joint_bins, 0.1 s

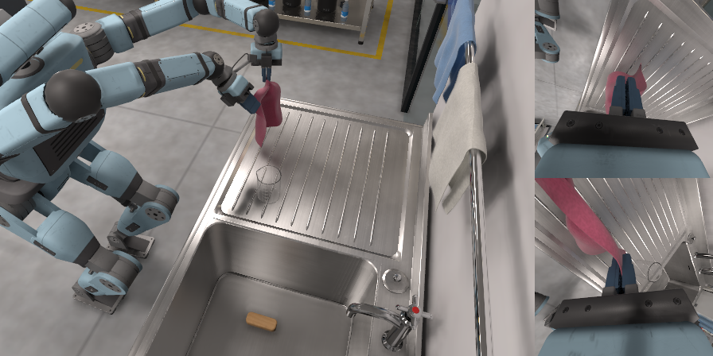R joints 123 -12 -118 77 -95 58 28, 642 192 1086, 67 9 -73, 69 -43 58, 2. L joints 99 52 -85 92 98 -98 -31, 633 350 1086, 3 -8 -100, 95 30 0, 2. Torso joints 217. Camera 944 -663 1831, -19 62 -76, 96 29 0

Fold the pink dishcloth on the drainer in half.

126 127 127 127 128 128 127 1 126 128 128 128 127 130 128 0 128
